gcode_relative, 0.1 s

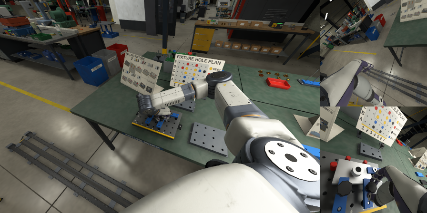R 480 -236 955, 0 1 -100, 18 -98 0, 27, tips 15 25 124, 24 68 125, 6 67 125, -10 43 56, -22 42 51. L 412 463 1216, 0 0 -100, -100 0 0, 96, tips 15 12 123, 21 -106 124, 4 -106 125, -13 -107 122, -28 -104 102. Base. Head -28 47. Camera 120 -38 1493, 61 -32 -73, -47 -88 0

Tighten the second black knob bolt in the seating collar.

T1 G91 G1 X0.3 Y-0.1 Z-0.9 A0.0 B0.0 C0.0 S12.1
T1 M100 (thumb) -1.8 -6.8 3.0
T1 M100 (index) -0.2 2.8 1.2
T1 M100 (middle) -0.1 3.1 0.4
